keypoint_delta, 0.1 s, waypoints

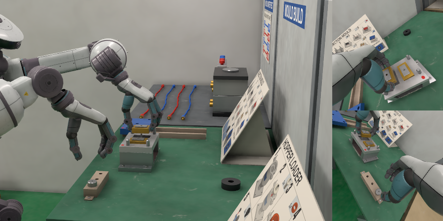R -220 451 1275, 1 100 1, 92 -1 38, 49, tips 21 23 153, 34 92 154, 9 92 155. L -89 458 1571, 3 100 0, -99 2 13, 54, tips 21 -20 153, 34 -95 154, 9 -95 154. Camera 1381, 0 25 97, 100 1 0

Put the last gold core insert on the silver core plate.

R500499501499499498499500499t500500500i500500500m500500499 L500498500513499498485500502t502472494i499514498m499513497
